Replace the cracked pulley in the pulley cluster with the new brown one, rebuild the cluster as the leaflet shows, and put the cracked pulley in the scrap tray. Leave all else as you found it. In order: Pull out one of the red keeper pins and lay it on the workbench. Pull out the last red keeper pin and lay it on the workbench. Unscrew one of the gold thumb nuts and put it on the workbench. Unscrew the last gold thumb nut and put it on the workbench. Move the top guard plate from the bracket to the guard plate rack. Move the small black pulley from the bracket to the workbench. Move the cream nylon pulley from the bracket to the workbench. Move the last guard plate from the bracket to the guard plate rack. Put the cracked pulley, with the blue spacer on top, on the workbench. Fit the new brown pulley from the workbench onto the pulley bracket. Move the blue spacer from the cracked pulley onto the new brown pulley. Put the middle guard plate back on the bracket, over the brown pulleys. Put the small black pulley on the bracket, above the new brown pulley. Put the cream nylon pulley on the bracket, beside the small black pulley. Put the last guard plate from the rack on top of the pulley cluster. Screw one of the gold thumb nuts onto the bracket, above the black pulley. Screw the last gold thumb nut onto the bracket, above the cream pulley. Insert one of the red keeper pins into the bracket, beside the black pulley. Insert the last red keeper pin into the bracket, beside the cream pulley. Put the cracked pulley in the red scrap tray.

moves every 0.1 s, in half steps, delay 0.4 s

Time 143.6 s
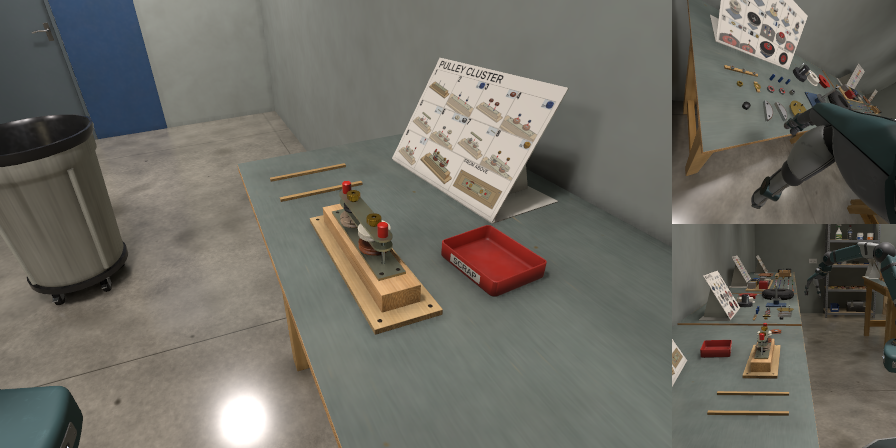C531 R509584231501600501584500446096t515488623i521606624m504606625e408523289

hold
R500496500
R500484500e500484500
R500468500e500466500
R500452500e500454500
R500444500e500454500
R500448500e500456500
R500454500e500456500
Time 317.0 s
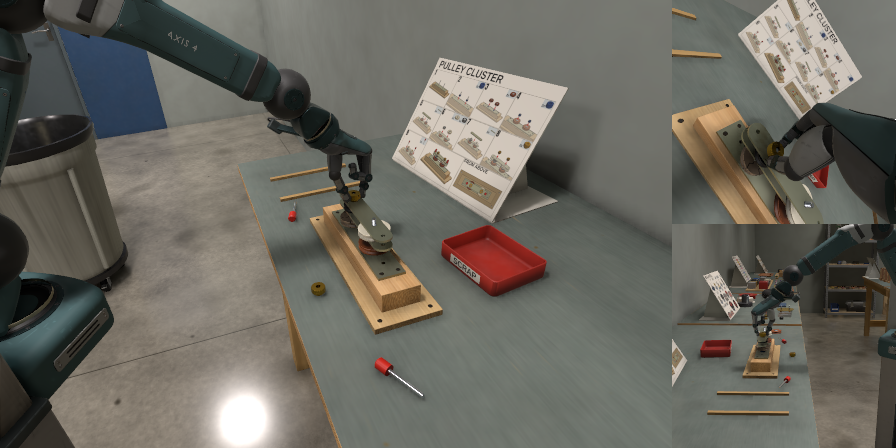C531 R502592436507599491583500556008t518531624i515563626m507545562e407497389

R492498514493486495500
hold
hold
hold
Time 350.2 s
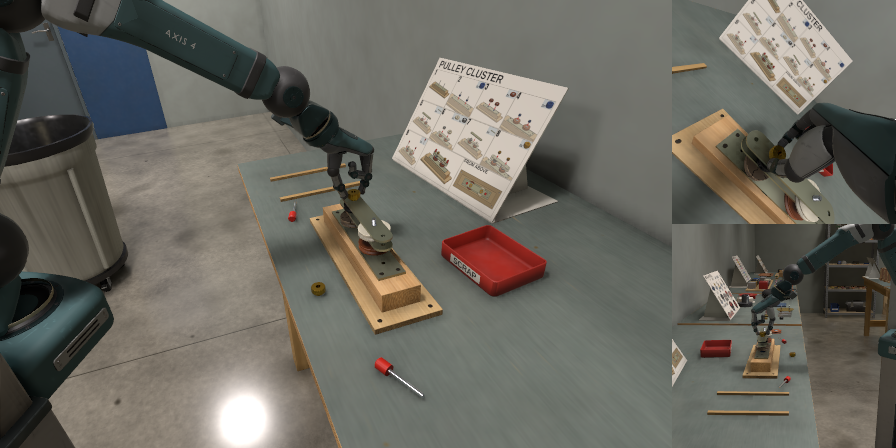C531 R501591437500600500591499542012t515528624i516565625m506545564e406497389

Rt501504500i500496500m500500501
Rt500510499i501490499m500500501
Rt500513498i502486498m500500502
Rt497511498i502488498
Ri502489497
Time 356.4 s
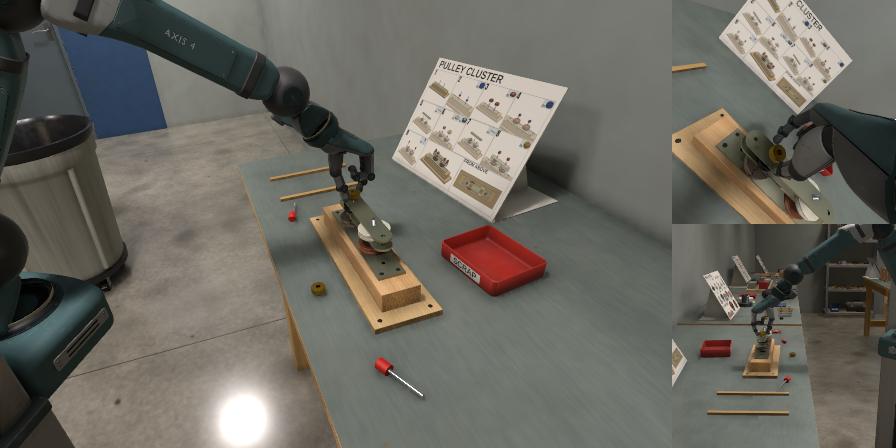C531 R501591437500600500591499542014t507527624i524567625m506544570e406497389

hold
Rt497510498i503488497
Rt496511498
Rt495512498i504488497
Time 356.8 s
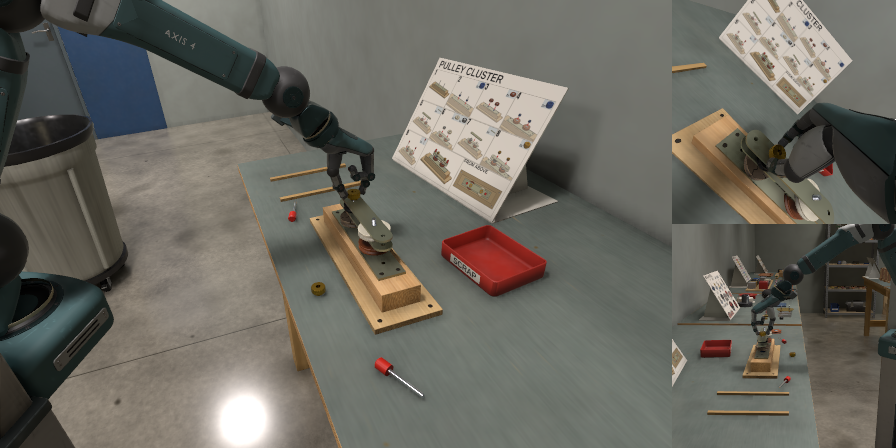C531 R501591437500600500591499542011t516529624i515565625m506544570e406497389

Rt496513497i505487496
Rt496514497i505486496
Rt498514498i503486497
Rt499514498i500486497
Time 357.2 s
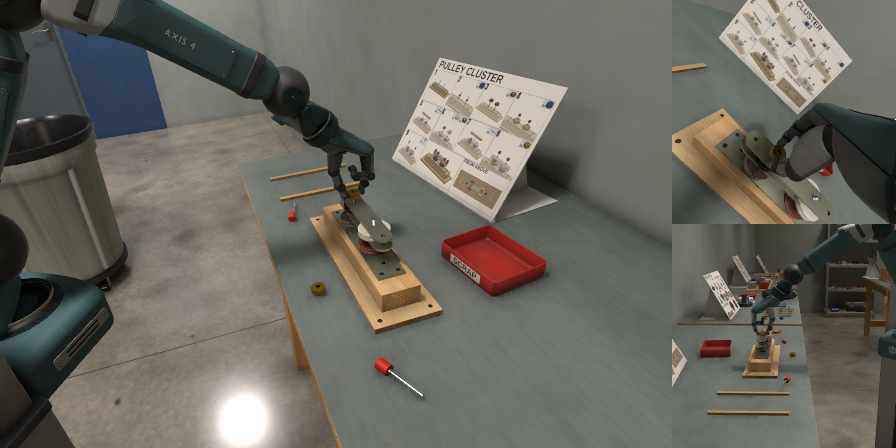C531 R501591437500600500591499542010t514529624i517564626m506544570e406497389

Rt496503500i503497500
Rt495501500i504500500
Rt495499500i505502500
Rt498497500i501504500
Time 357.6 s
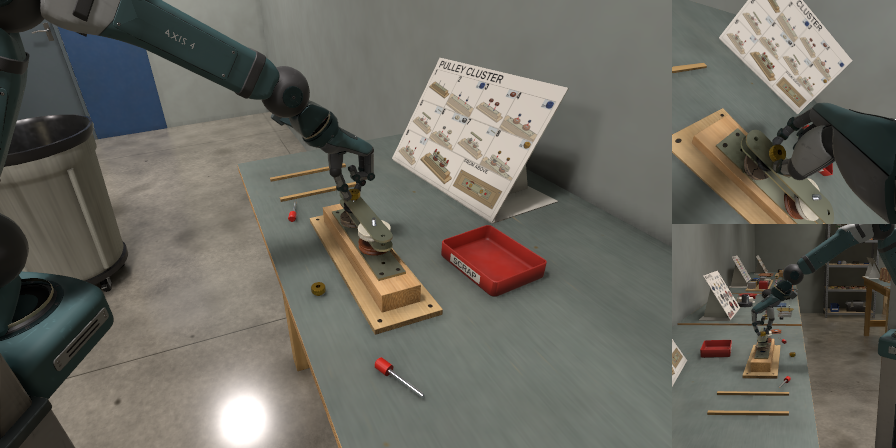C531 R501591437500600500591499542006t505532624i526561625m506544570e406497389

Rt506493500i495507500
Rt513491500i488508500
Rt516493500i484506500
Rt512498499i489502499
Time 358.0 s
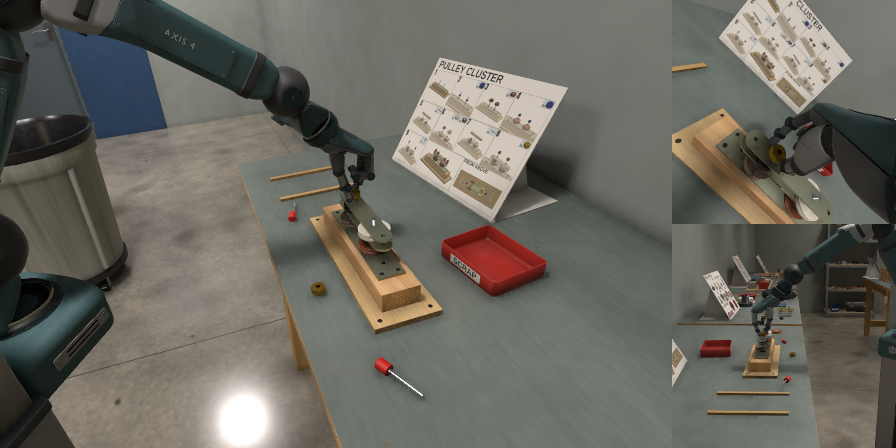C531 R501591437500600500591499542004t499533624i531559626m506544570e406497389

Rt507505499i495495499
Rt502511498i500489498
Rt501513498i502487498
Rt498510498
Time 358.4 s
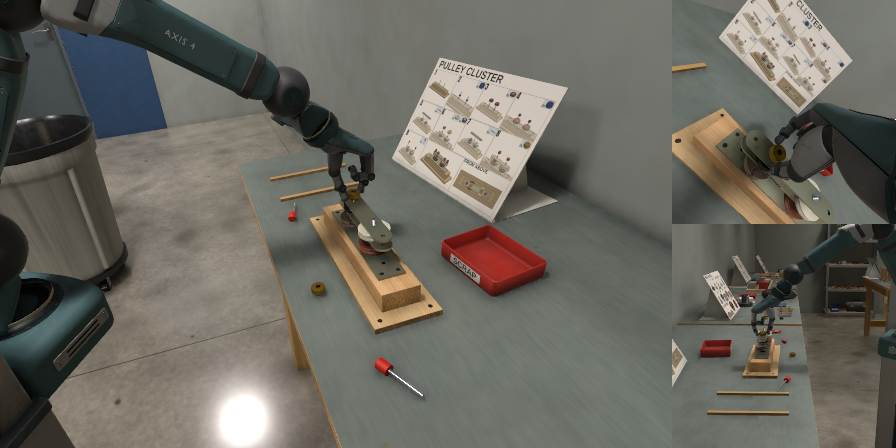C531 R501591437500600500591499542016t510525624i520568626m506544570e406497389

Rt497510498i502488497
Rt496510497i503488496
Rt495511497i504488496
Rt495512497i505487496
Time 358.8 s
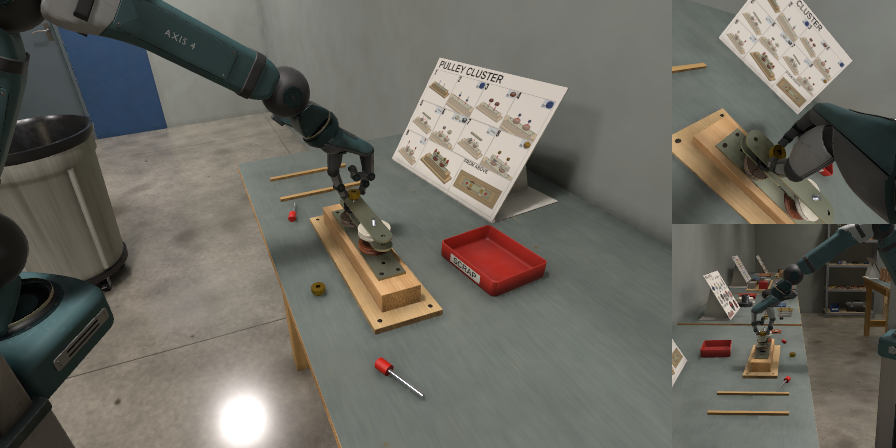C531 R501591437500600500591499542010t516529624i515565625m506544570e406497389

Rt496514498i505487497
Rt497514498i503486497
Rt499515498i501486497
hold
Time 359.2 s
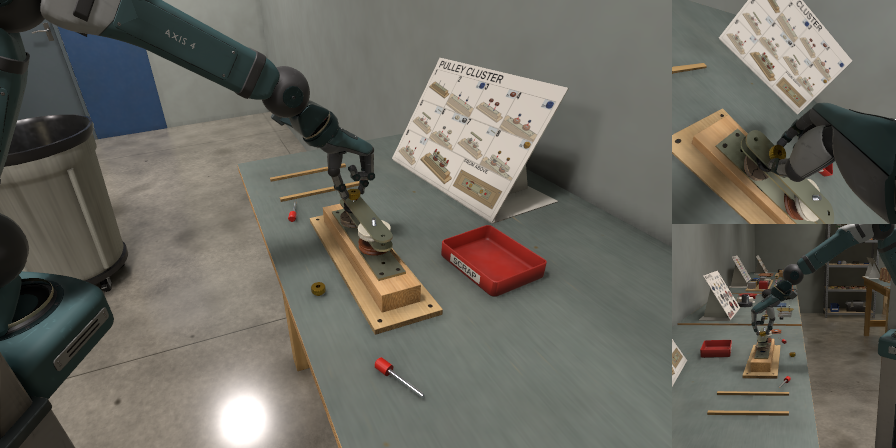C531 R501591437500600500591499542010t512529624i518564625m506544570e406497389

Rt496502500i503499500
Rt495499500i505502500
Rt496497500
Rt502494500i499506500
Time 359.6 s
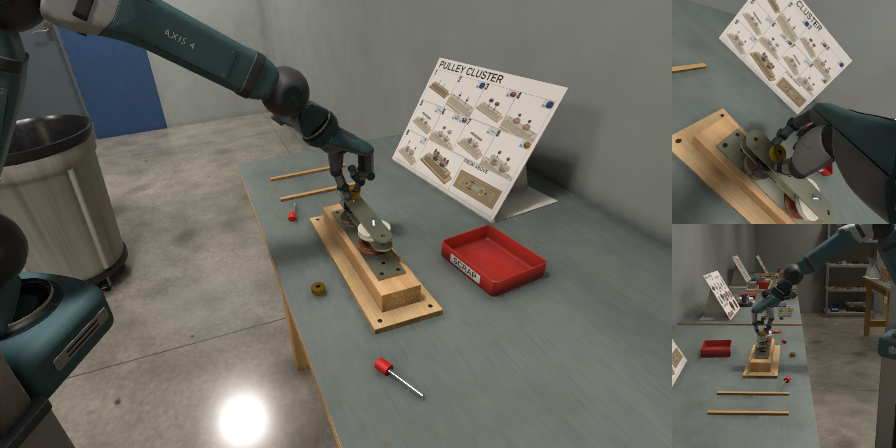C531 R501591437500600500591499542005t504533624i526560626m506544570e406497389

Rt510492500i491508500
Rt516492500i485507500
Rt515496500i487503500
Rt509502499i492497499
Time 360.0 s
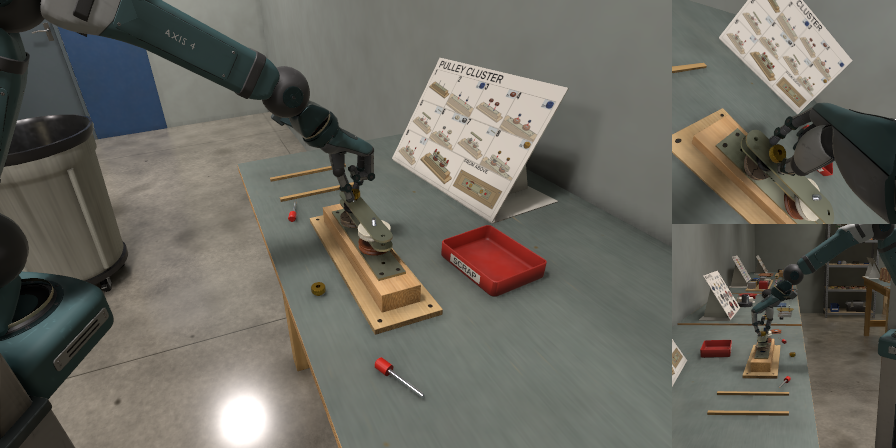C531 R501591437500600500591499542004t499533624i531560626m506544570e406497389

Rt503509498i498491498
Rt501513497i501487497
Rt498511498i502488497
Rt497510498i502488497
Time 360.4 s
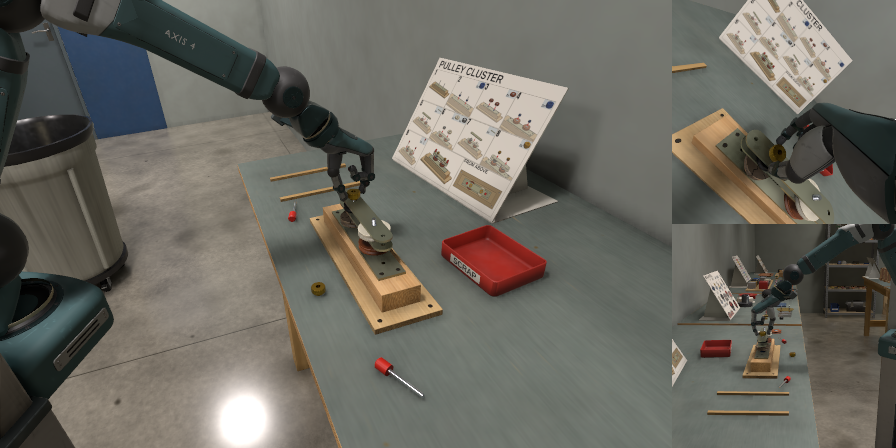C531 R501591437500600500591499542016t515525624i516568626m506544570e406497389

Rt496510498i503488497
Rt496511498i504488497
Rt496512498i505487497
Rt496513498i505487497
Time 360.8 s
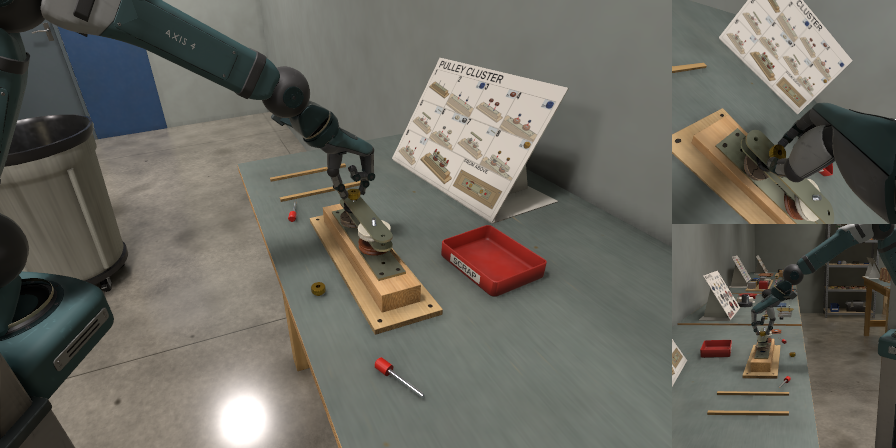C531 R501591437500600500591499542010t516529623i515565625m506544570e406497389

Rt497514498i504486497
Rt498514497i502486496
Rt500514498i500487496
Rt496503500i502498500
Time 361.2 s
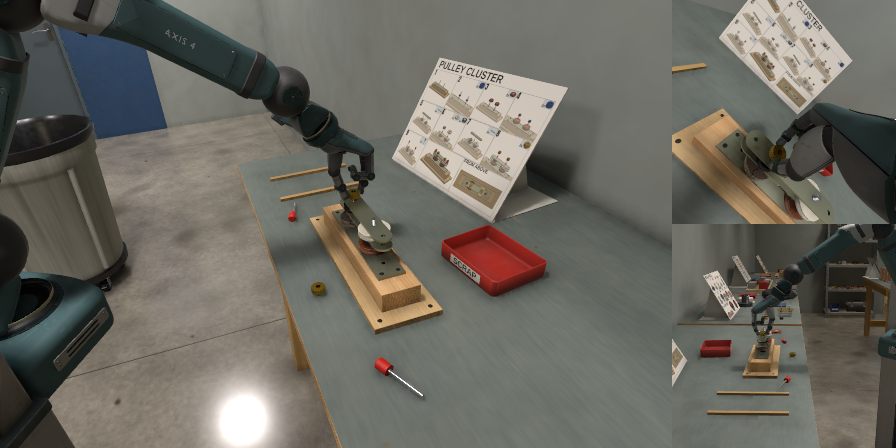C531 R501591437500600500591499542009t511530624i520564626m506544570e406497389

Rt495499500i503501500
Rt496498500i504502500
Rt500496500i501504500
Rt507492500i494507500
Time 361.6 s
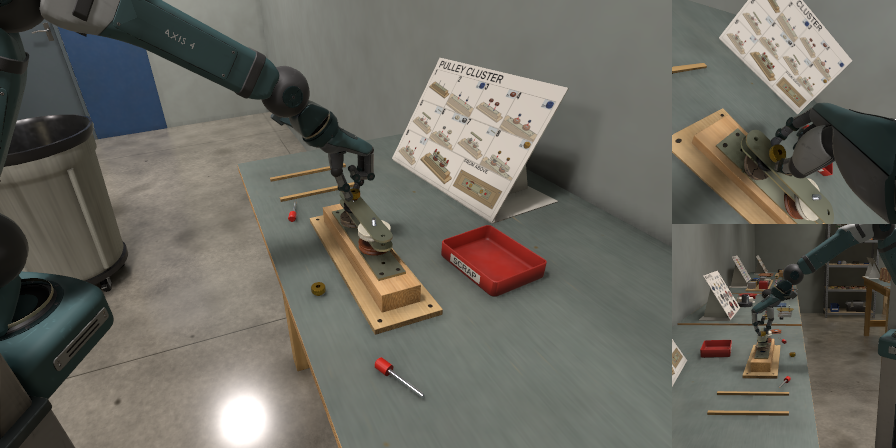C531 R501591437500600500591499542003t503534624i528558625m506544570e406497389

Rt514492500i487508500
Rt516493500i485506500
Rt511499499i490501499
Rt505506499i496493499
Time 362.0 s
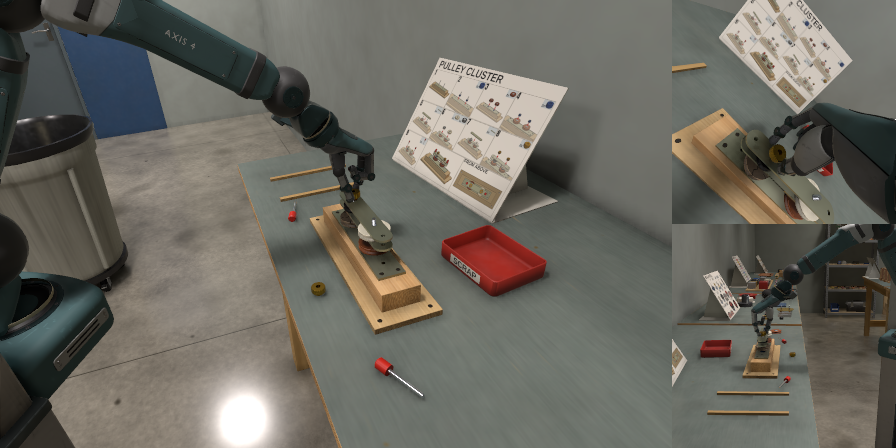C531 R501591437500600500591499542005t499532624i531561626m506544570e406497389

Rt501512498i500488498
Rt501513498i502487498
R498500501t498510498i502488497
Rt497510498
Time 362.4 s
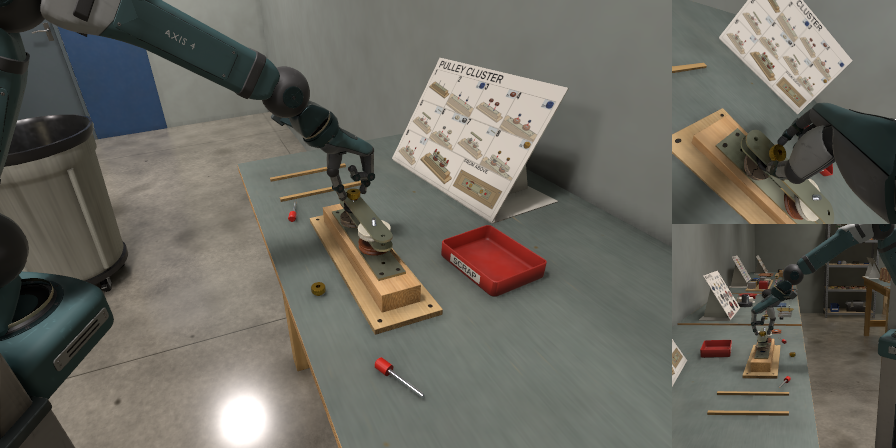C531 R501591437500600500591499542017t515525624i516568626m506544570e406497389

Rt496511497i503488496
Rt496512497i505487496
Rt496513497i506487496
R500500500t497514498i505486497
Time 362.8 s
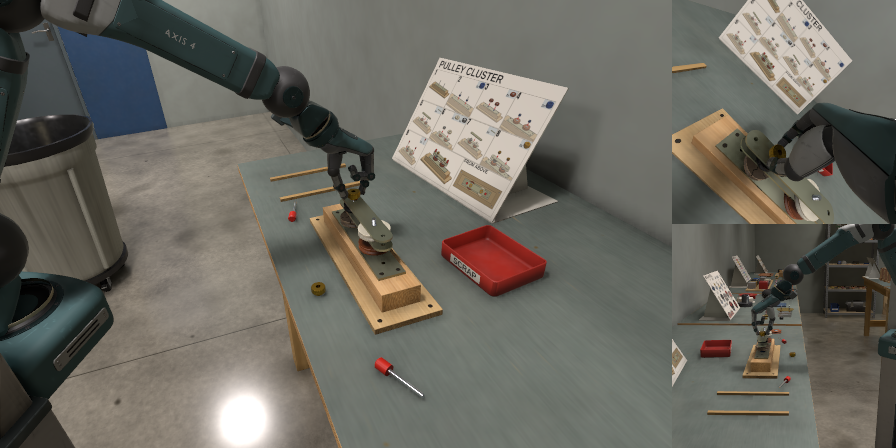C531 R501591437500600501591499542010t516529624i516565626m506544570e406497389

Rt498514498i503486497
Rt500514499i501486497
hold
Rt497501500i503500500
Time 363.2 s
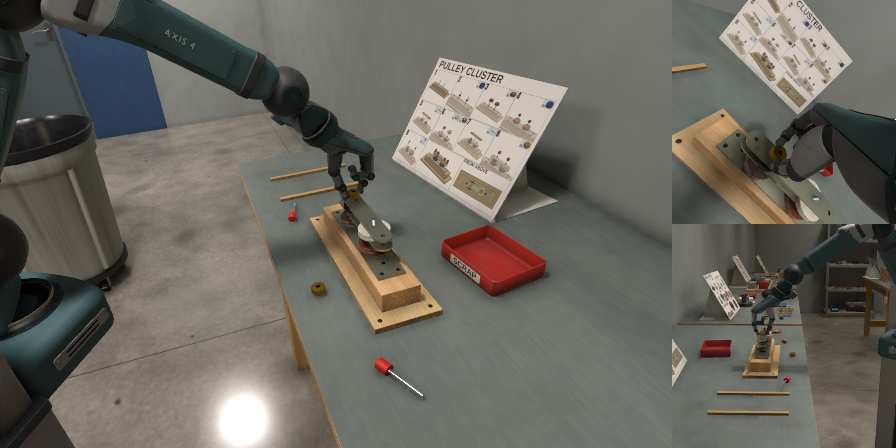C531 R501591437500600501591499542009t509530624i521563625m506544570e406497389

Rt495498500i504503500
Rt497496500i502505500
Rt504493500i497507500
Rt512492500i489508500
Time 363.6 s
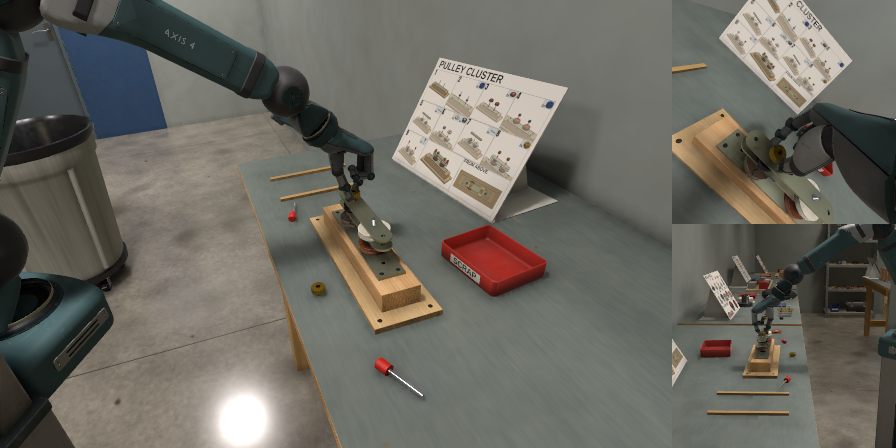C531 R501591437500600500591499542001t502535624i529557626m506544570e406497389

Rt516493500i485507500
Rt513497500i488503500
Rt508503499i494496499
Rt503510498i499489498
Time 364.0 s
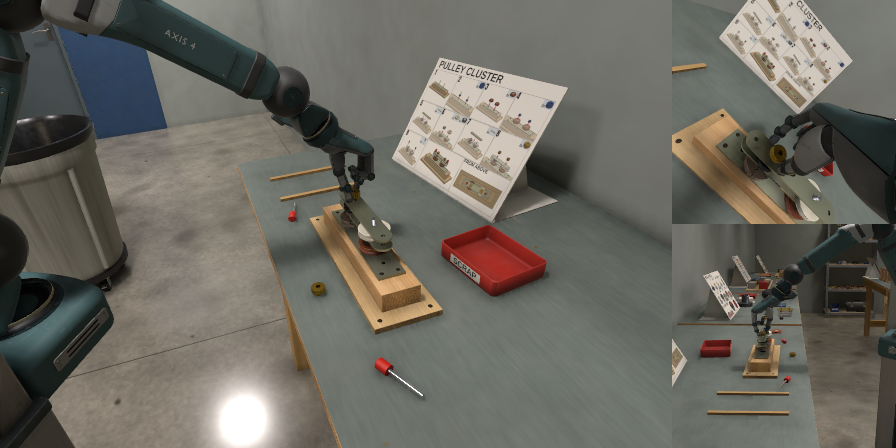C531 R501591437500600500591499542007t499531624i530562626m506544570e406497389

Rt501513497i501486497
Rt498510498
Rt497510497i502488497
Rt496510498i503488497
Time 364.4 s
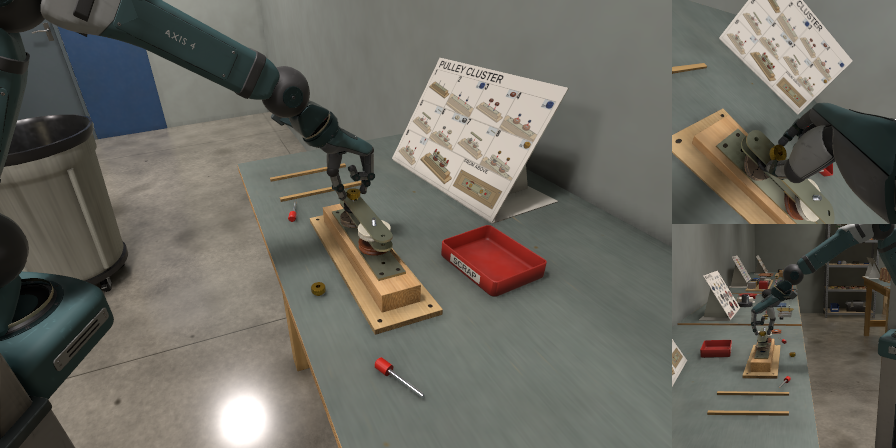C531 R501591437500600500591499542015t516526624i515568626m506544570e406497389

Rt496511498i505488497
Rt495512498i505487497
Rt496514498i505487497
Rt497514498i504486497
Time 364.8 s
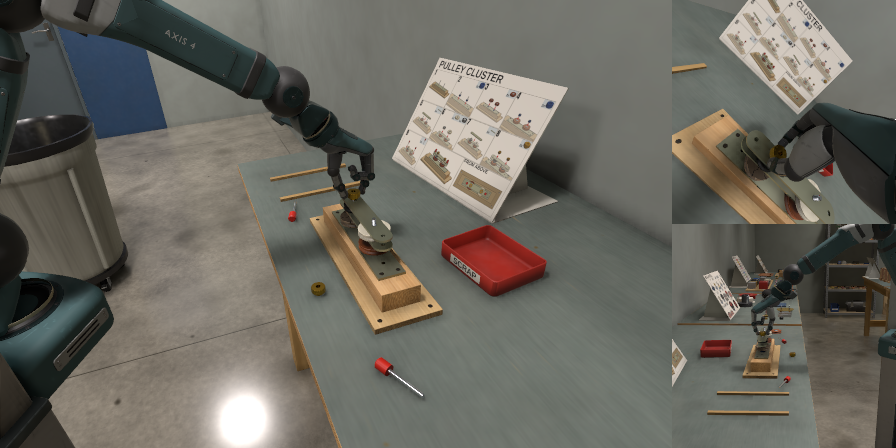C531 R501591437500600501591499542010t516529624i515564625m506544570e406497389

R502500499t498515498
R502502499i500487496
Rt496503499i503498499
Rt495500500i505501500
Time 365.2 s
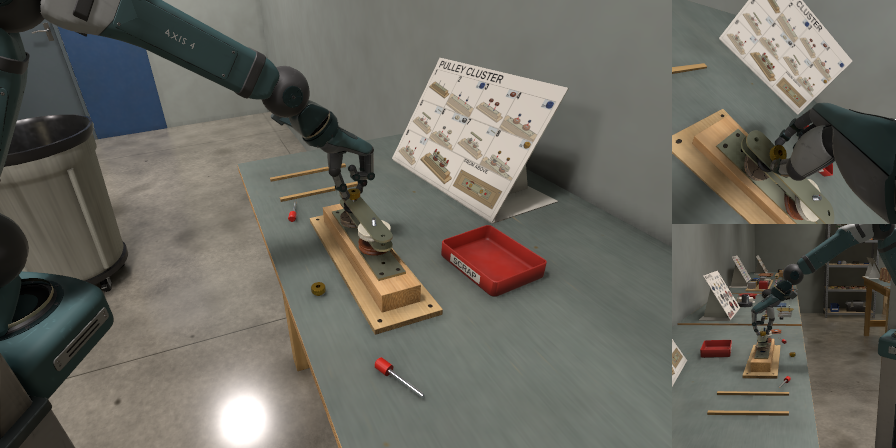C531 R501591437500600501591499542008t509530624i522563626m506544570e406497389

Rt496498500i504503500
Rt501495500i499506500
R498498501t509492500i492508500
Rt515492500i486508500
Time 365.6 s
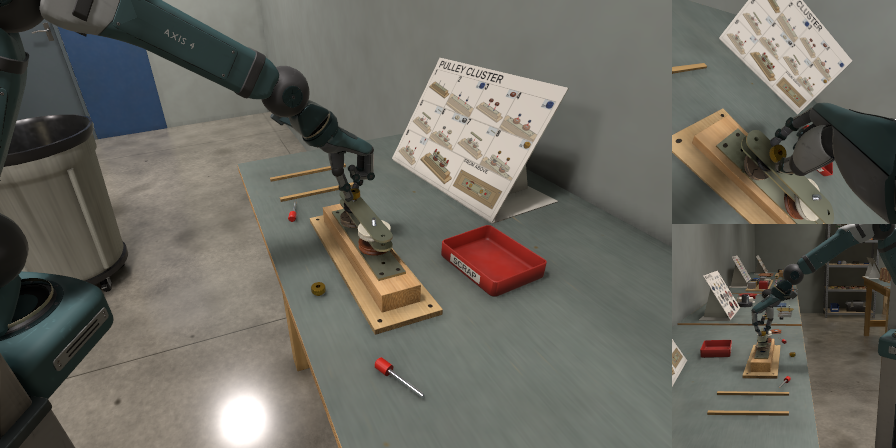C531 R501591437500600500591499542003t501534624i529558625m506544570e406497389

Rt515494499i486505500
Rt510500499i491499500
Rt504507498i497492499
Rt501513498i501487498
